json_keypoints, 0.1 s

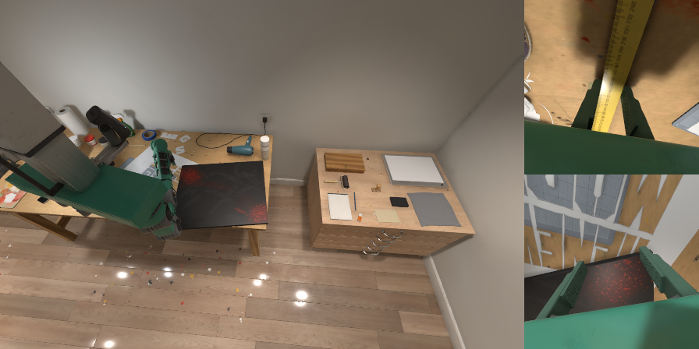R 455 87 839, 0 0 -100, 93 36 0, 90. L 259 732 765, 0 0 -100, 9 -100 0, 33. Base. Camera -253 -823 2040, 57 20 -80, 30 -95 -2
{"right": {"points": [454.7, 87.6, 959.2, 403.5, 67.6, 839.2, 506.1, 107.2, 839.2]}, "left": {"points": [258.8, 732.0, 885.3, 261.4, 705.1, 765.4, 256.8, 758.0, 765.2]}, "base": [0.0, 0.0, 0.000]}

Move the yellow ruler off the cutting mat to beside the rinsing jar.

{"right": {"points": [454.6, 87.7, 959.1, 403.4, 67.5, 839.1, 506.0, 107.2, 839.1]}, "left": {"points": [235.5, 749.2, 883.2, 239.8, 727.6, 763.3, 230.8, 770.0, 763.2]}}
